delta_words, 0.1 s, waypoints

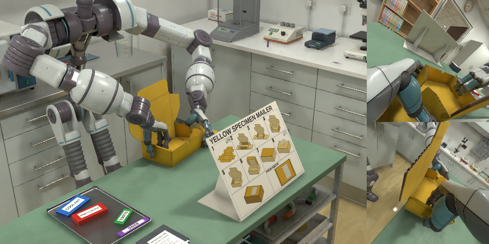R -134 972 1811, -1 100 -1, 61 2 79, 28, tips 21 34 153, 29 82 154, 6 82 154. L -4 993 1979, -59 38 -71, -77 0 64, 119, tips 21 31 141, 30 -147 142, 5 -148 143. Base. Camera 1905, -1 42 91, 100 2 0

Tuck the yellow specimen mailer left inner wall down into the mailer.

R right 2 up 20 near 1 tipaway 0 open 13t500494500i500505500m500506500 L right 0 cw 1t500501500i500502501m500500500 B500500500
